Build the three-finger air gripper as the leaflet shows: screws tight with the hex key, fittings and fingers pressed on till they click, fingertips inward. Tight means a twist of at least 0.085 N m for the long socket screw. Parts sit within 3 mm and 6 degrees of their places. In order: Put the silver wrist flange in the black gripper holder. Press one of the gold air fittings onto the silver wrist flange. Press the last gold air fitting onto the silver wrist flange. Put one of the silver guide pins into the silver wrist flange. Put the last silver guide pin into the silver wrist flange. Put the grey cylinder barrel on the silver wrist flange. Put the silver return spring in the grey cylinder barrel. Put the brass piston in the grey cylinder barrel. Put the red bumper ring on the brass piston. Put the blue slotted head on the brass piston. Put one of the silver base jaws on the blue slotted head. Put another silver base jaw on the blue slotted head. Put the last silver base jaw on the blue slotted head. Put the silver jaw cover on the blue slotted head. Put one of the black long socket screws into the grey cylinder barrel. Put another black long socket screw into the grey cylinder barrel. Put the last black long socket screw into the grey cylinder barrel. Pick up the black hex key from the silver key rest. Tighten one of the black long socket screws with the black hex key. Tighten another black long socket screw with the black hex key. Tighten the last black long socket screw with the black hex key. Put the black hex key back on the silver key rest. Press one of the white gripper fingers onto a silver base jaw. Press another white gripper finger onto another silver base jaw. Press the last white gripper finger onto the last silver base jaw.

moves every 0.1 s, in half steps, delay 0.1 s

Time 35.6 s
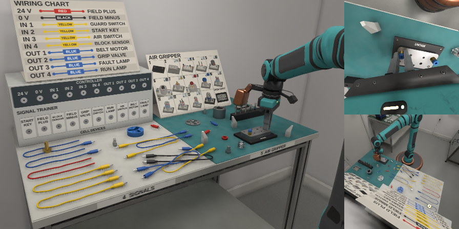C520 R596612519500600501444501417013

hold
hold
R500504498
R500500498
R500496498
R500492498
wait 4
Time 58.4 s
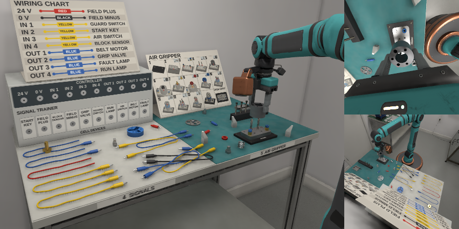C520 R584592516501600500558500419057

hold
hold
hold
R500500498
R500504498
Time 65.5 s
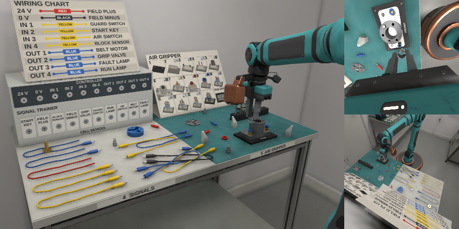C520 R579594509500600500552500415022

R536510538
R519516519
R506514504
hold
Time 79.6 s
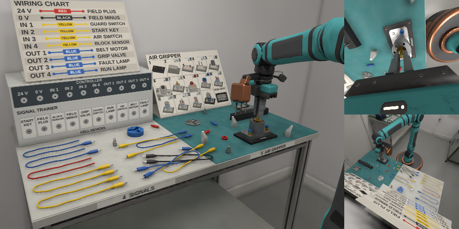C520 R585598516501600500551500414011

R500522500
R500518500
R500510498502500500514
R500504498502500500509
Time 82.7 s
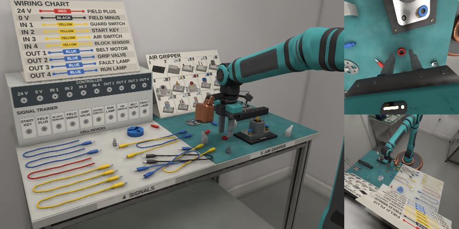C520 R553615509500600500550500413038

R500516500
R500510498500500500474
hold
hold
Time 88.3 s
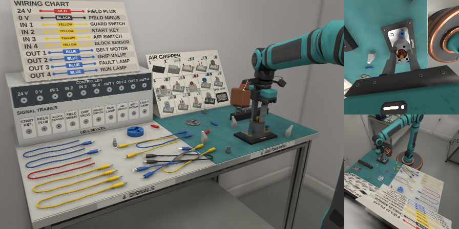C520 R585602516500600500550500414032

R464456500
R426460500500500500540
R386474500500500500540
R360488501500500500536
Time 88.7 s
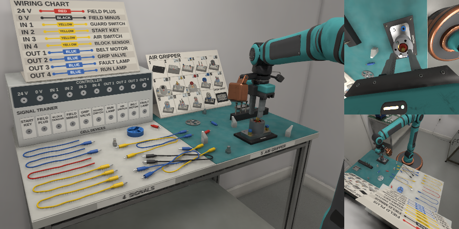C520 R580596516500600500550500413044

R346498500
R340506500
R336508500
R336508500
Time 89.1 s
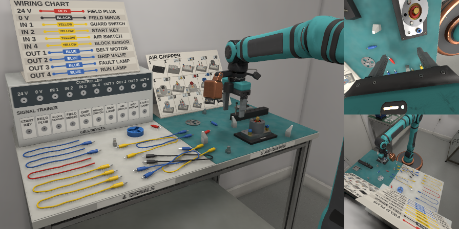C520 R557595516501600500550500413080

R334510499
R334508499
R334510499500502502500
R334508499
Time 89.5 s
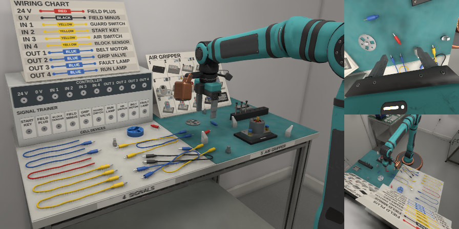C520 R531597516501600500550500413080

R334508501
R334508503
R334508503
R336510504
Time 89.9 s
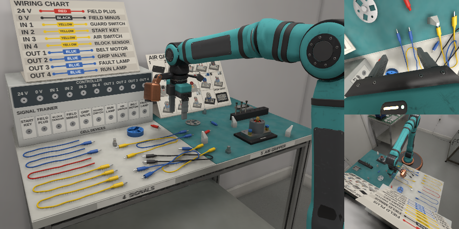C520 R501599516501600500549500413080

R344516504
R354526502
R380544502
R408556499
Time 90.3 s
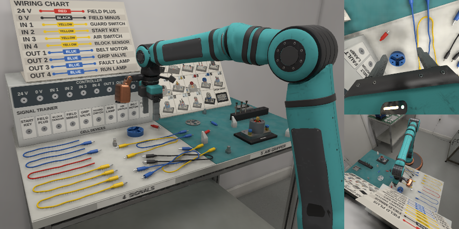C520 R478601517501600500549500413080

R444556499
R474546499
R492526498
R500512498
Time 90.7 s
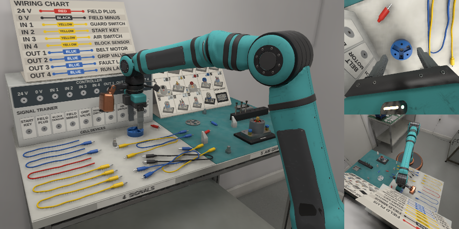C520 R466611517501600500549500413080

hold
hold
hold
hold
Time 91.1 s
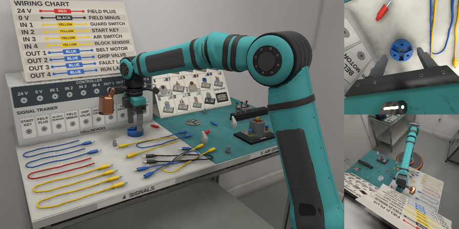C520 R466612517500600500549500413080

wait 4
R504508498
R504520498500502500500
R504530498
R502532498
R502524498
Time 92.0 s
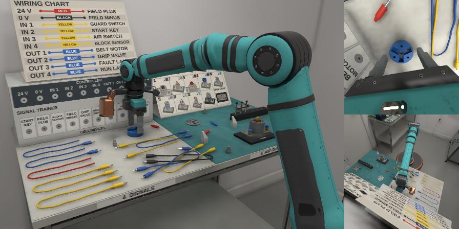C520 R466615517500600500549500413080

R502514498502500500474
hold
hold
R500498500500500500500
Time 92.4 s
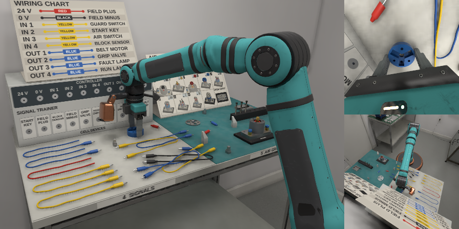C520 R466618517500600500549500413065

hold
hold
R502498498
hold
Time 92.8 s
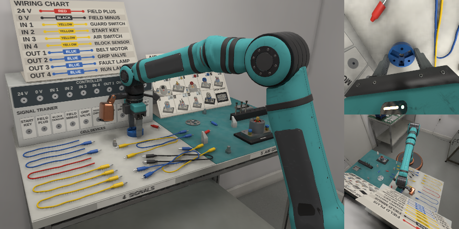C520 R466618517500600500549500413065

hold
R504486498
R510472499
R532454498
R556444497
R566450497500510500500
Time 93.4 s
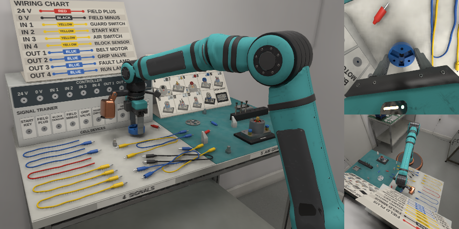C520 R469613517500600500549500413065

R562462499500518500500
R542478500500518500500
hold
hold
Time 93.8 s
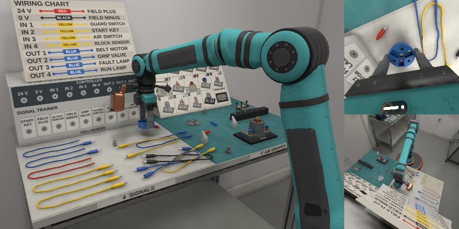C520 R477609517500600500541500409065

hold
hold
R520492497500522500500
R544486496500546500500
R580478496500568500500
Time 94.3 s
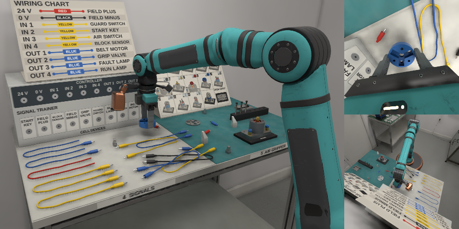C520 R480608517501600500532500405065

R610472498500580500500
R634470497500586500500
R646470496502588500500
R655470494502588500500
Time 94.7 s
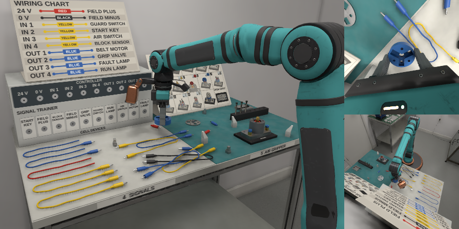C520 R499604517500600500486500401065

R657468494502588500500
R658468496500588500500
R658468496500588498500
R658470496500588498500
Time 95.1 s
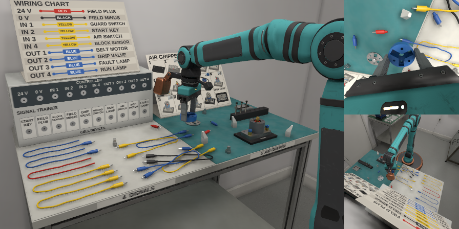C520 R524600516499600500440499420065

R658470496500588498500
R659470494500586498500
R659470494500586498500
R657472494500590498500
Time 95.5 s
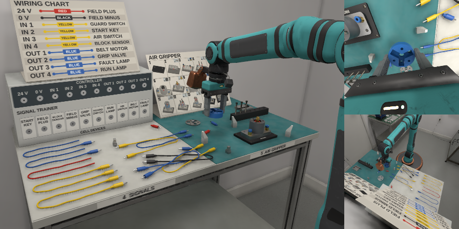C520 R549596516499600500410499457065

R650472496500594498500
R638476497500596498500
R622482496500592498500
R608494498500568498500
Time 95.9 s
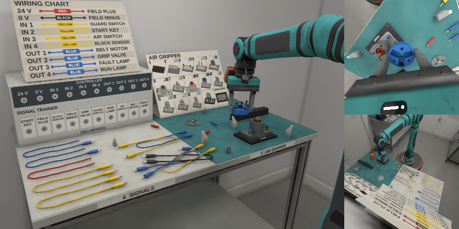C520 R571592516499600500400499509065

R596504497
R570514498
R540520498
R516518499
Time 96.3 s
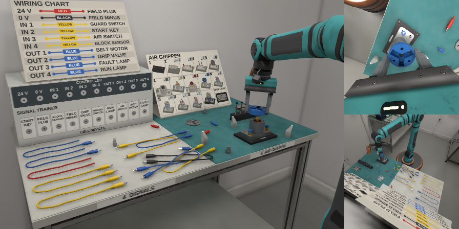C520 R583593516499600500403499526065

hold
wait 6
R498498498
hold
hold
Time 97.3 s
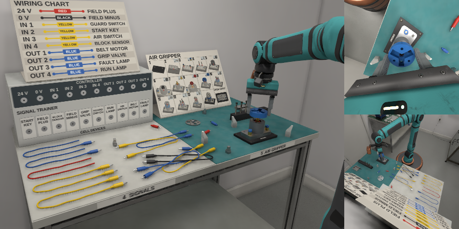C520 R584596516500600500403500525065

hold
R500500498
R500504496
R500506496
R500508496
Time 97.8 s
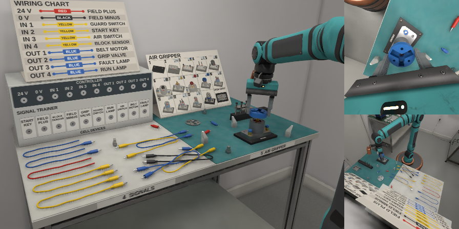C520 R584596516500600500403500525065

R500508498
R500508498
R500508498
R500506498
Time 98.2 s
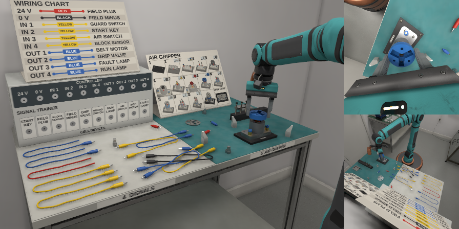C520 R584598516500600500403500525065

R500506498
R500506498
R500506498
R500506498
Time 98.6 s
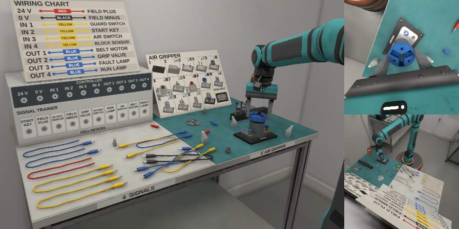C520 R584600516500600500403500525065

R500504498
hold
hold
hold
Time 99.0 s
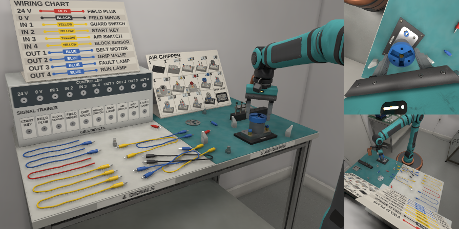C520 R584601516500600500403500525065

R500498498
R500500498
hold
R500502498500500500514
R500500498500500500509
hold
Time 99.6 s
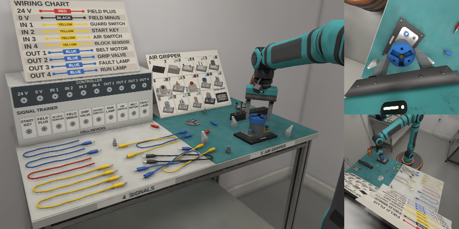C520 R584601516500600500403500525078

hold
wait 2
R500482498
R498466502
R483452525500504500500
